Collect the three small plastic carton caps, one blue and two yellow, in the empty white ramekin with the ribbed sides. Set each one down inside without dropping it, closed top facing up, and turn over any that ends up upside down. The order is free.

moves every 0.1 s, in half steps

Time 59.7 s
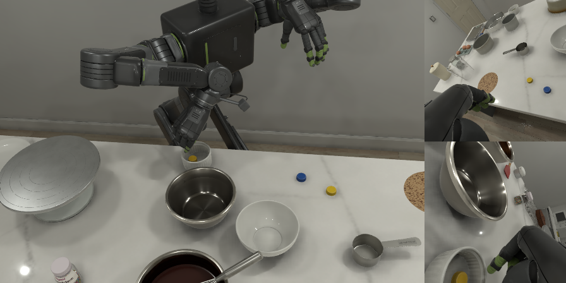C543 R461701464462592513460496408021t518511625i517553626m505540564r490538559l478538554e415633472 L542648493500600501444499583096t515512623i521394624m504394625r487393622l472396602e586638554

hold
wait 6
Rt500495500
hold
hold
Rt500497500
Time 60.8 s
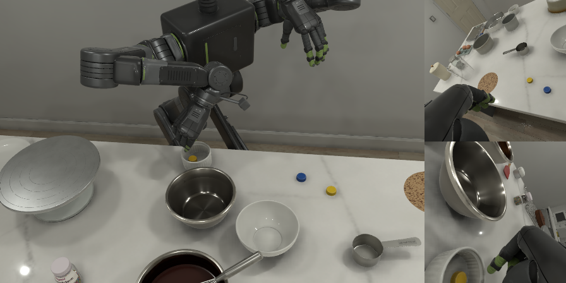C543 R462700464462591513460496408026t518506625i517553626m505540564r490538559l478538554e415632472 L542648493500600501444499583096t515512623i521394624m504394625r487393622l472396602e586638554

hold
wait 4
R514494498500498498500
R529490492499494496500
R550484483497490492500e530484500
R566482477497486490500
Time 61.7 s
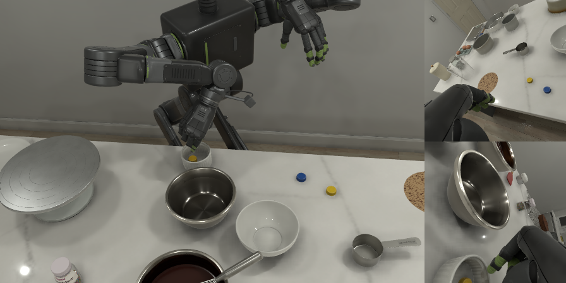C543 R466699462463592511463497407027t518505625i517553626m505540564r490538559l478538554e418631471 L542648493500600501444499583096t515512623i521394624m504394625r487393622l472396602e586638554

R579480473494484489500
R585484473496482486500
R591486470496482484500
R593488469496480484500
R591494470496478482500
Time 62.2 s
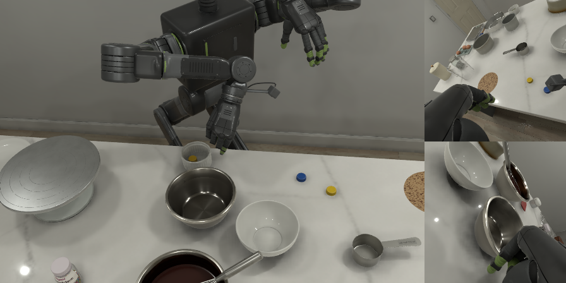C543 R487695455472596504477497403027t518505625i517553626m505540564r490538559l478538554e430629470 L542648493500600501444499583096t515512623i521394624m504394625r487393622l472396602e586637554

R591498472497476480500
R591502472499476480500e536508495
R593502473499476480500
R593506471499476480500
R593508469499476480500
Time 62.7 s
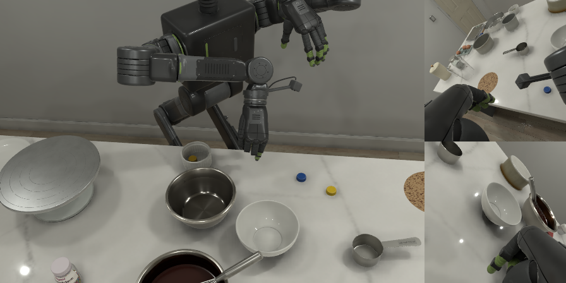C543 R512696447488599500497499400027t518505625i517553626m505540564r490538559l478538554e439632469 L542648493500600501444499583096t515512623i521394624m504394625r487393622l472396602e585638554

R591510468499476480500
R591510468497476478500
R589512468497476478500
R586512466499476478500
R586514462500478482500
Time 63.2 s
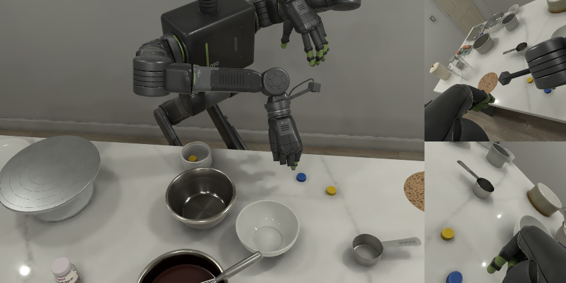C543 R534700438505600499517498401027t518505625i517553626m505540564r490538559l478538554e448638467 L542648493500600501444499583096t515512623i521394624m504394625r487393622l472396602e585638554

R587514456500480484500
R589518454500484486500
R586520452502486488500
R575526460502488488500
R559530470501488490500
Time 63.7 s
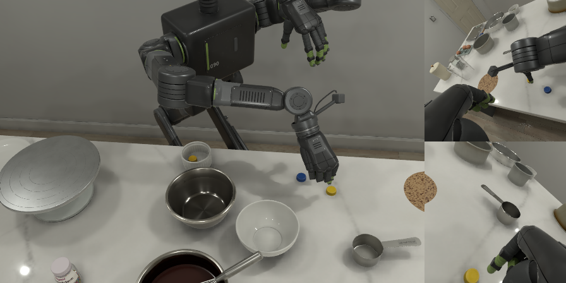C543 R555705428514599502529498404027t518505625i517553626m505540564r490538559l478538554e461648466 L543648493500600501444499583096t515512623i521394624m504394625r487393622l472396602e585638554

R534530483
R517524492499496496500
R506514497500498498500
hold
hold
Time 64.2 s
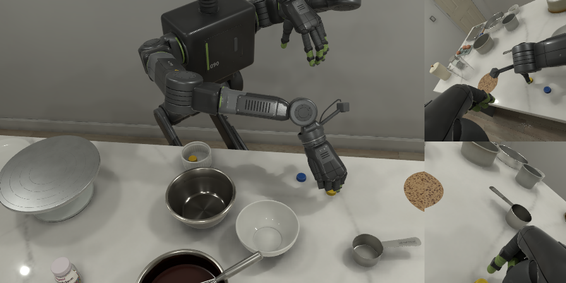C543 R558709426516599502532497405027t518505625i517553626m505540564r490538559l478538554e465653466 L542648493500600501444499583096t515512623i521394624m504394625r487393622l472396602e585638554

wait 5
R496496501
R496498501
R494500499
R494504501
R494506499
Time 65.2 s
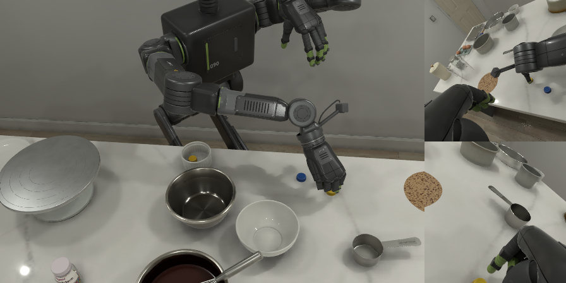C543 R558710426516599502532497405027t518505625i517553626m505540564r490538559l478538554e464653466 L543648493500600501444499583096t515512623i521394624m504394625r487393622l472396602e585638554

R494508501
R496508501
R496508501e502498502
R498508500498500500500
R498506500
